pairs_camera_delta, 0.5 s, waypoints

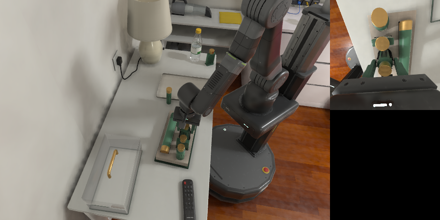R 92 86 1022, -1 63 78, -97 -19 15, 51. Base. Camera 945, 1 -64 -77

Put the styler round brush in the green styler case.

position x=+0 y=+8 z=+9 grip=-10
